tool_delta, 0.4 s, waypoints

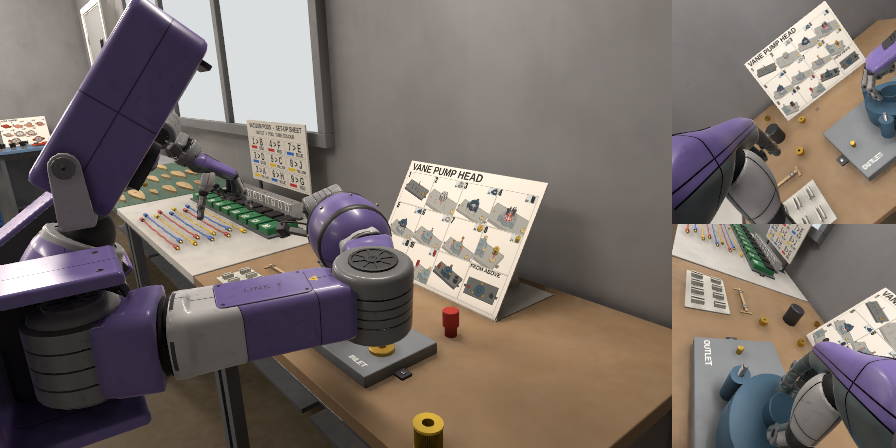R -32 419 922, -1 100 1, 16 -1 99, 31, tips 15 22 124, 23 68 125, 5 69 125, -10 43 55. L -272 287 1090, 0 100 0, -88 0 -48, 69, tips 15 11 123, 15 -104 124, 6 -44 74, -10 -40 66. Base. Camera 517, -2 30 95, 100 7 0

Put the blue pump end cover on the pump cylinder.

R500500500500500501504t500498500i500503500m499502500r500500500 L500500500501500500471t499479491i499521490m500500500r500499499 B501500500
